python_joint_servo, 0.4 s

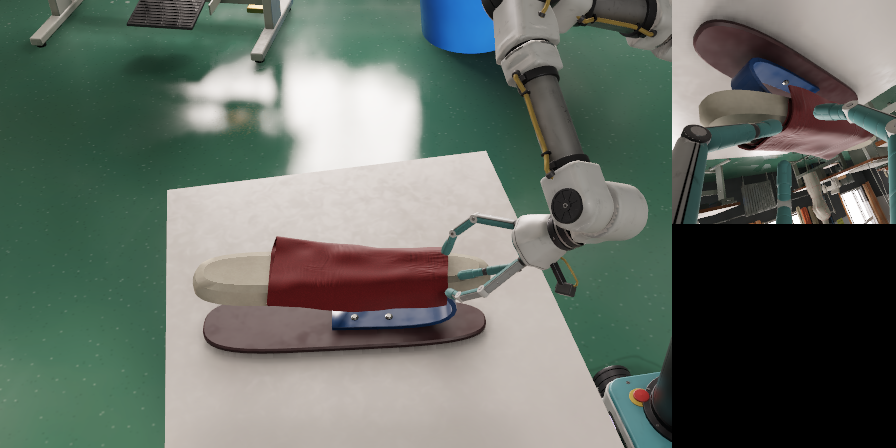R joints 120 -3 -114 102 -103 95 -80, 529 28 163, 59 -41 -69, 80 17 58, 47, tips 0 -9 199, 35 20 199, -35 20 199. Torso joints 279. Base. Camera 824 988 1142, -8 -75 -66, -99 14 -5
arm.servo_j([2.097, -0.051, -1.986, 1.782, -1.791, 1.652, -1.397])
arm.gripper.move(0.047)
arm.move_thumb(0.000, -0.009, 0.199)
arm.move_index(0.035, 0.020, 0.199)
arm.move_middle(-0.035, 0.020, 0.199)
torso.move(0.279)
base.move(0.000, 0.000, 0.000)

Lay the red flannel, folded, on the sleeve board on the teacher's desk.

arm.servo_j([2.093, 0.070, -1.968, 1.873, -1.863, 1.550, -1.314])
arm.move_thumb(0.000, -0.008, 0.199)
